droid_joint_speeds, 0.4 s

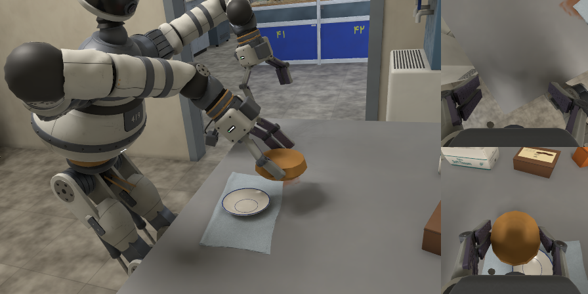R joints 144 46 59 120 -120 -53 82, 530 -155 95, 65 14 -74, 11 -99 -8, 86. L joints 146 48 74 122 -85 -80 38, 423 171 125, 30 -1 -95, -54 -83 -16, 120. Torso joints 357. Camera 705 -815 446, -38 83 -42, 92 36 -12

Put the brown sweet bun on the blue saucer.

[0.10, 0.43, -0.06, 0.50, -0.15, -0.24, 0.12, 0.28, 0.00, 0.00, 0.00, 0.00, 0.00, 0.00, 0.00, 0.00, -0.001]
